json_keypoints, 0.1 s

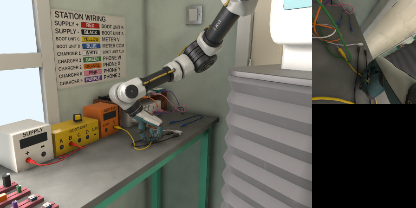R 144 -486 -1, -1 4 -100, -96 27 2, 0, tips 17 38 108, 19 51 109, 6 43 74, -10 40 66, -21 39 60. Base. Camera 578 319 361, -48 -85 -23, -87 49 0
{"arm": {"points": [145.2, -490.5, 118.6, 154.1, -488.5, -1.5, 134.8, -483.0, -1.2], "thumb": [17.2, 38.4, 107.6], "index": [19.1, 51.4, 108.6], "middle": [6.2, 43.2, 74.3], "ring": [-9.6, 40.1, 65.7], "little": [-21.3, 39.4, 59.7]}, "base": [0.0, 0.0, 0.000]}

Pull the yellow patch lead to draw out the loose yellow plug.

{"arm": {"points": [145.3, -489.6, 126.6, 154.5, -488.4, 6.5, 135.4, -482.4, 6.8], "thumb": [17.3, 41.6, 105.9], "index": [19.6, 47.7, 106.6], "middle": [6.1, 43.2, 73.4], "ring": [-9.6, 40.1, 64.8], "little": [-21.2, 39.5, 59.4]}, "base": [-0.1, 0.0, 0.000]}
